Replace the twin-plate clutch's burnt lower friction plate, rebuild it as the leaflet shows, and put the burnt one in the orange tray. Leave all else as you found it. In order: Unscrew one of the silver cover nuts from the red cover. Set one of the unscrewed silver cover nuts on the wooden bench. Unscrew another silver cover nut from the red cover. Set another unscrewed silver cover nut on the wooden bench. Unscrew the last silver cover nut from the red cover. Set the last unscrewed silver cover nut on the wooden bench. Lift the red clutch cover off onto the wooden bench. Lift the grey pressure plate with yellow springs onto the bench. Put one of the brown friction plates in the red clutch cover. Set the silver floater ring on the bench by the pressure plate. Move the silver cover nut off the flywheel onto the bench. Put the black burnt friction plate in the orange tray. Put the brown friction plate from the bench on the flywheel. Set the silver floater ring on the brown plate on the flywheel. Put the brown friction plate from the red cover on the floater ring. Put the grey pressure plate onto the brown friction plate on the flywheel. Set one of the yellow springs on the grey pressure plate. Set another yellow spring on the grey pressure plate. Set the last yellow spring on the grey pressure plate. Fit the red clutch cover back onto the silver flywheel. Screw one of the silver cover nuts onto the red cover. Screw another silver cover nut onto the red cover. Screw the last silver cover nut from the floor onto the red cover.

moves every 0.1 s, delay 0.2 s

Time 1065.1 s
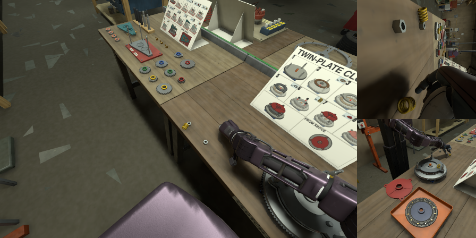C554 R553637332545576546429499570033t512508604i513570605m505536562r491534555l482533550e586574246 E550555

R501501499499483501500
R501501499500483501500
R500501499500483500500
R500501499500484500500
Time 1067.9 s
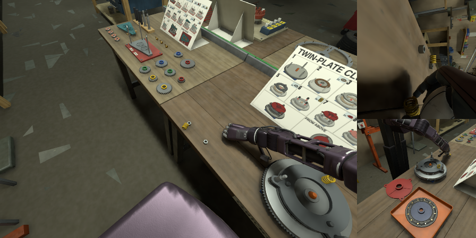C554 R553638331503577564400499507019t513517604i513561605m505536562r492534555l482533550e583559255 E550555

Rt500503500i500495500
Rt500502499i500497499r500500499l500500499
Rt501509498i501493498m500500498r500500498l500500498
Rt502514496i502488496m500500497r500500497l501500498
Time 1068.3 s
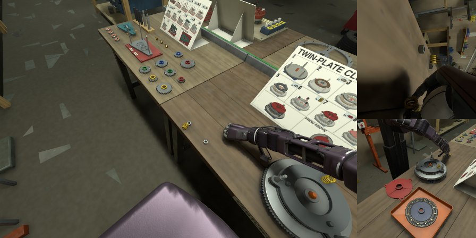C554 R553638331503577564400499507011t512523605i513556606m505536563r492534556l482533550e583559255 E550555

Rt501514496i502487496l501500498
Rt501514496i502486496m500500497r500500498l501500498
Rm500500497r500500498
Rt501512497i501489497r500500498l500500498
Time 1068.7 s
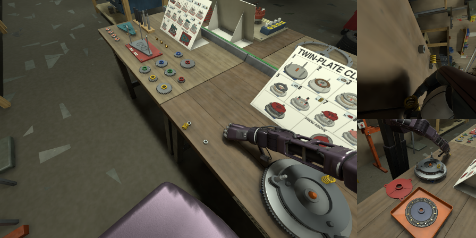C554 R553638331503577564400499507009t512525604i513555605m505536560r492534553l483533548e583559255 E550555

Rt501507498i500493498m500500497r500500498l500500498
Rt501506499i500495499r500500498
Ri501495499m500500498r500501498l500501498
R499499500m500501498l500501499
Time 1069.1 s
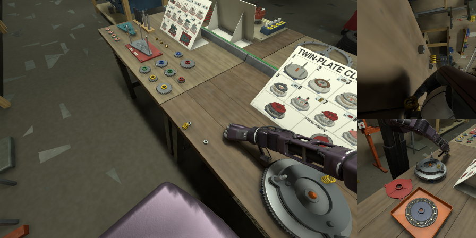C554 R553638331503577564400499507009t512525604i512555605m505537556r492533551l482533546e583559255 E550555

R499497500m500501499
R499494500
R499492500e503496497
R499491499e503496497
R500490499499500500500e503494497
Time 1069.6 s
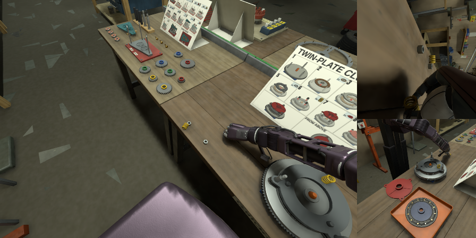C554 R553637331503577564400499507010t513525605i513556605m506537554r492534549l482534544e584558255 E550555

R500490499
R500490499498501500500
R500488500498503500500
R499487500496504500500
